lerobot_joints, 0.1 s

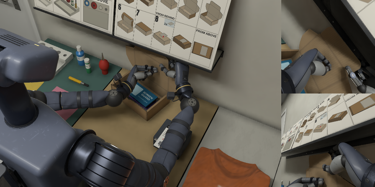R joints 25 9 -5 77 115 -41 -53, 659 -85 250, 35 91 -20, 64 -9 76, 17, tips 15 24 125, 15 70 126, 7 43 74, -10 40 66, -21 39 59. L joints 35 13 -63 81 124 44 3, 657 -42 175, 66 -75 0, -75 -66 0, 0, tips 13 -44 124, 17 -52 125, 7 -45 63, -10 -43 56, -22 -42 51. Torso joints 748. Base. Camera -189 -482 1135, 56 34 -76, 50 -87 -2
{"right_j1.pos": 24.9, "right_j2.pos": 8.8, "right_j3.pos": -5.4, "right_j4.pos": 76.6, "right_j5.pos": 114.8, "right_j6.pos": -41.4, "right_j7.pos": -53.1, "right_grip.pos": 18, "right_thumb_x.pos": 14.8, "right_thumb_y.pos": 24.2, "right_thumb_z.pos": 124.6, "right_index_x.pos": 15.0, "right_index_y.pos": 69.6, "right_index_z.pos": 125.5, "right_middle_x.pos": 6.7, "right_middle_y.pos": 43.2, "right_middle_z.pos": 74.2, "right_ring_x.pos": -9.5, "right_ring_y.pos": 39.7, "right_ring_z.pos": 66.3, "right_little_x.pos": -21.4, "right_little_y.pos": 39.4, "right_little_z.pos": 59.2, "left_j1.pos": 35.0, "left_j2.pos": 13.1, "left_j3.pos": -63.2, "left_j4.pos": 80.7, "left_j5.pos": 124.2, "left_j6.pos": 43.9, "left_j7.pos": 3.2, "left_grip.pos": 0, "left_thumb_x.pos": 13.1, "left_thumb_y.pos": -43.6, "left_thumb_z.pos": 123.9, "left_index_x.pos": 17.1, "left_index_y.pos": -51.7, "left_index_z.pos": 125.2, "left_middle_x.pos": 6.6, "left_middle_y.pos": -45.0, "left_middle_z.pos": 62.8, "left_ring_x.pos": -10.0, "left_ring_y.pos": -42.7, "left_ring_z.pos": 56.0, "left_little_x.pos": -21.8, "left_little_y.pos": -42.0, "left_little_z.pos": 51.2, "t1.pos": 748.2, "forward.pos": 0.0, "left.pos": 0.0, "turn_left.pos": 0.0}

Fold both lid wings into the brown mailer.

{"right_j1.pos": 23.9, "right_j2.pos": 9.9, "right_j3.pos": -6.6, "right_j4.pos": 78.2, "right_j5.pos": 115.9, "right_j6.pos": -40.1, "right_j7.pos": -53.0, "right_grip.pos": 18, "right_thumb_x.pos": 14.7, "right_thumb_y.pos": 24.3, "right_thumb_z.pos": 124.6, "right_index_x.pos": 14.6, "right_index_y.pos": 70.0, "right_index_z.pos": 125.2, "right_middle_x.pos": 6.6, "right_middle_y.pos": 43.3, "right_middle_z.pos": 74.4, "right_ring_x.pos": -9.5, "right_ring_y.pos": 39.8, "right_ring_z.pos": 66.5, "right_little_x.pos": -21.1, "right_little_y.pos": 39.5, "right_little_z.pos": 59.0, "left_j1.pos": 35.0, "left_j2.pos": 13.0, "left_j3.pos": -63.3, "left_j4.pos": 80.7, "left_j5.pos": 124.1, "left_j6.pos": 43.9, "left_j7.pos": 3.3, "left_grip.pos": 0, "left_thumb_x.pos": 17.0, "left_thumb_y.pos": -64.0, "left_thumb_z.pos": 115.0, "left_index_x.pos": 20.5, "left_index_y.pos": -31.6, "left_index_z.pos": 115.4, "left_middle_x.pos": 6.6, "left_middle_y.pos": -44.1, "left_middle_z.pos": 63.4, "left_ring_x.pos": -10.1, "left_ring_y.pos": -42.4, "left_ring_z.pos": 56.1, "left_little_x.pos": -21.1, "left_little_y.pos": -41.2, "left_little_z.pos": 51.4, "t1.pos": 748.9, "forward.pos": 0.1, "left.pos": 0.0, "turn_left.pos": 0.0}
